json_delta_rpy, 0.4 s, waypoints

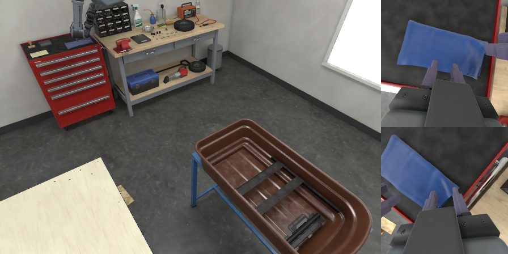R 524 -50 1038, 40 20 -89, 44 -90 0, 38. L 485 86 1031, 56 -19 -81, -32 -95 1, 34. Base. Camera -1779 1496 2049, 40 -62 -68, -84 -55 0

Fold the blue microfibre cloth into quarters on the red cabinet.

{"right": {"position": {"x": -24.4, "y": 0.3, "z": 11.6}, "rotation": {"roll": 0.9, "pitch": -2.0, "yaw": -2.8}}, "left": {"position": {"x": 26.0, "y": 101.2, "z": 8.7}, "rotation": {"roll": 2.1, "pitch": 4.3, "yaw": 11.6}, "grip": 0.33}, "base": {"forward": 0.1, "left": 0.1, "turn_left": 0.0}}
